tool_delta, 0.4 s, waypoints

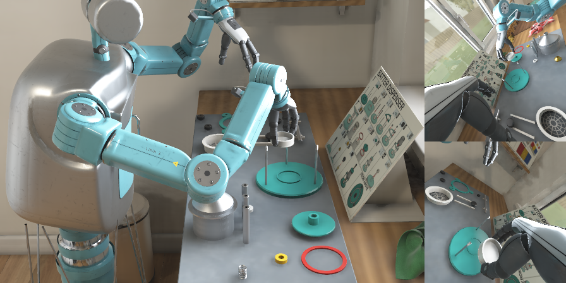R 158 680 1385, 0 100 0, 55 0 83, 54, tips 15 15 124, 21 84 126, 4 83 126. L 56 593 1700, 0 100 0, -75 1 66, 96, tips 15 12 123, 21 -106 124, 4 -106 125. Base. Camera 865, -1 45 89, 100 3 0

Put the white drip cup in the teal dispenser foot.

R508567555499500496485t500512499i500499500m501490498 L500500500500500500500 B500500500
